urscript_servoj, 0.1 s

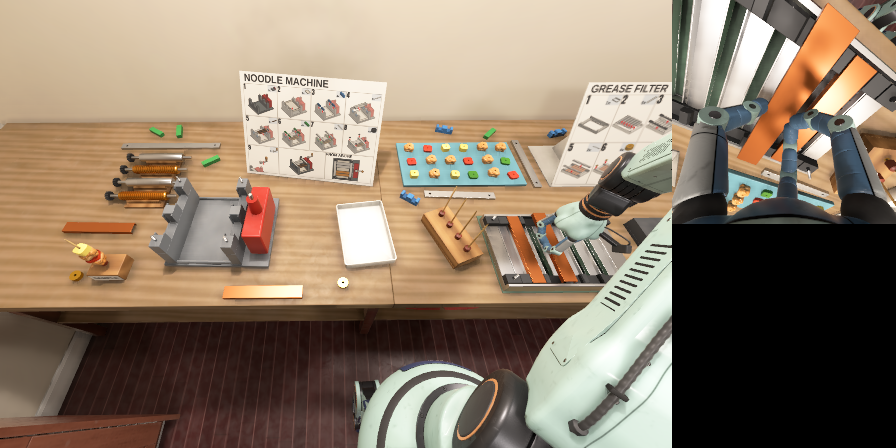R joints 41 39 101 1 37 -132, 383 -346 60, -1 -4 -100, -1 100 -4, 22, tips 0 -28 146, 5 13 139, -6 13 139. Torso joints 321. Base. Head 0 57. Camera 38 210 696, 54 0 -84, 0 -100 0
servoj([0.7111, 0.6721, 1.7607, 0.0120, 0.6444, -2.3039])
rq_move(216)
set_thumb([0.000, -0.028, 0.146])
set_index([0.005, 0.013, 0.139])
set_middle([-0.006, 0.013, 0.139])
set_torso([0.321])
set_base([0.000, 0.000, 0.0000])
set_head([0.0013, 1.0016])

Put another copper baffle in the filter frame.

servoj([0.7037, 0.6728, 1.7628, 0.0104, 0.6408, -2.2948])
rq_move(243)
set_thumb([0.000, 0.008, 0.126])
set_index([-0.013, -0.008, 0.121])
set_middle([0.014, -0.008, 0.120])
